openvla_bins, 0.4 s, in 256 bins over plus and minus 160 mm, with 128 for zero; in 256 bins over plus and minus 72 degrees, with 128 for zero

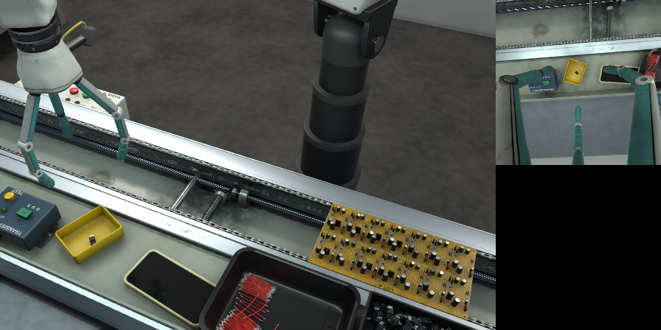R -267 -17 760, 1 70 71, 52 60 -60, 116, tips 0 -63 200, 56 32 200, -56 32 200. Base. Camera 730, 0 -71 -71

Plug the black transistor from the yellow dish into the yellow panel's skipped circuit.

122 182 181 127 136 136 118 128 140 128 118 122 128 138 122 128 128 128 128
